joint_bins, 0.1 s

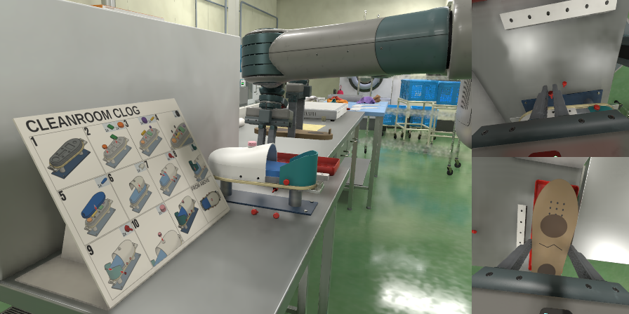R joints 82 58 -81 108 -93 94 -131, 573 -357 125, 0 0 -100, 0 -100 0, 93. L joints 86 -3 -96 77 -95 95 -10, 592 -83 64, 1 22 -98, -100 0 -1, 13. Torso joints 728. Base. Camera 255 911 339, 38 -89 -23, -92 -40 1

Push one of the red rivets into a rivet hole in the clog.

128 128 128 128 128 128 128 165 129 129 127 129 128 129 127 1 128 128 128 128
